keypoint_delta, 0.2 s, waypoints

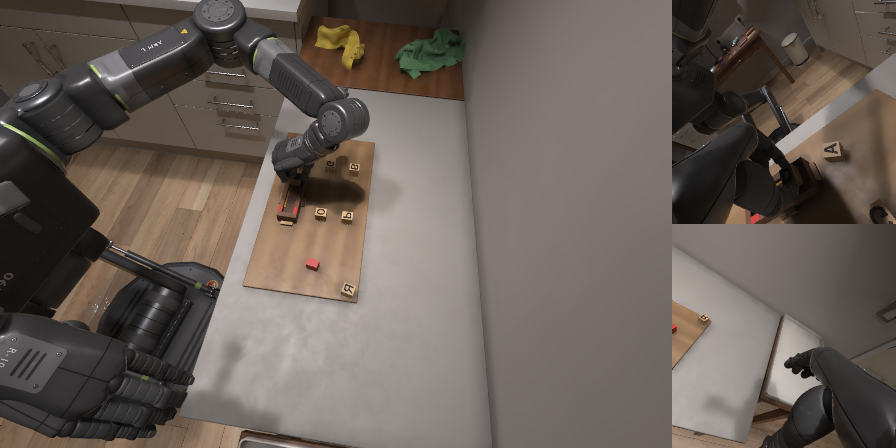R -217 386 31, 0 100 0, 95 0 -32, 96, tips 15 -12 123, 21 106 124, 4 106 125, -13 107 122, -28 104 102. L -84 580 449, -2 100 -1, 99 2 -15, 9, tips 15 -31 124, 15 -64 125, 7 -45 62, -10 -43 56, -22 -42 51. Camera 638, 2 87 49, 100 -2 0

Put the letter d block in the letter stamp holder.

R500500500500500500500500500 L500506502491500501509500499t502481494i504519494m500500500r500500500l501501500
